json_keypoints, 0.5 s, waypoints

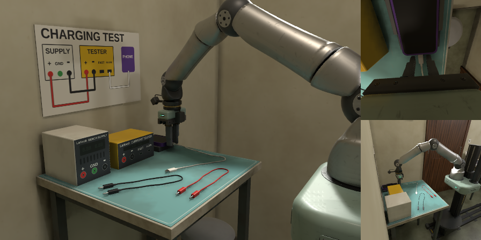R 661 -164 35, 0 0 -100, 0 -100 0, 26. Base. Camera 3 710 341, 57 -80 -20, -82 -58 0
{"arm": {"points": [660.6, -164.1, 155.4, 660.7, -141.2, 35.4, 660.8, -187.0, 35.4]}, "base": [0.0, 0.0, 0.000]}

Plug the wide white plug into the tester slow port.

{"arm": {"points": [654.1, -163.0, 185.4, 653.6, -138.0, 65.4, 654.0, -187.8, 65.4]}, "base": [-0.4, 0.0, 0.000]}
